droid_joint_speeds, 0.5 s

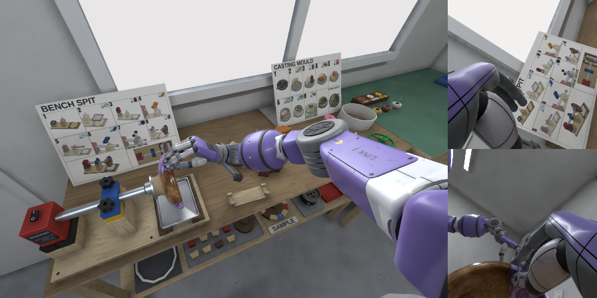R joints 75 29 -109 56 35 87 40, 452 -14 215, -2 98 -18, -4 17 98, 4, tips 15 36 124, 24 55 126, 6 56 125, -10 40 61. L joints 49 69 -19 107 77 -57 -22, 516 329 342, 41 8 -91, -70 66 -26, 53, tips 15 -13 124, 21 -81 126, 4 -81 125, -12 -81 122. Torso joints 518. Base. Head -22 45. Camera 104 -30 596, 65 -26 -71, -37 -93 0

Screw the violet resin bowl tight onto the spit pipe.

[0.01, -0.14, -0.24, -0.21, 0.55, -0.74, 1.86, 1.00, 0.000, 0.000, 0.000, 0.000, 0.000, 0.000, 0.000, 0.000, 0.000, 0.000, 0.003, -0.008, -0.01, 0.00, 0.00, 0.00, 0.00, 0.00, 0.00, 0.44, 0.000, 0.000, 0.000, 0.000, 0.000, 0.000, 0.000, 0.000, 0.000, 0.000, 0.000, 0.000, 0.000, 0.000, 0.000, 0.000, 0.00, 0.00]
